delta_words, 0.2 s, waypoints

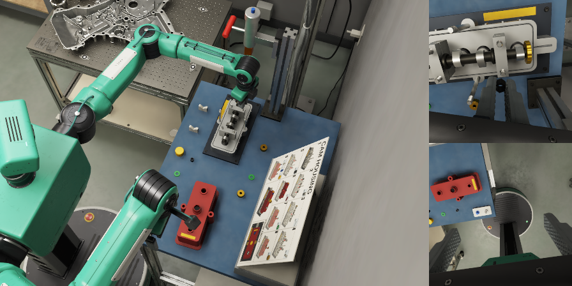R -117 1148 398, 0 100 0, -34 0 -94, 110. L 118 1528 1002, -1 100 0, 60 0 80, 12. Base. Camera 1672, 1 88 48, 100 -1 0

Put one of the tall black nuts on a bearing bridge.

R right 0 tipaway 0 L left 1 down 14 away 3 ccw 2 tipright 1 close 12 B500500500
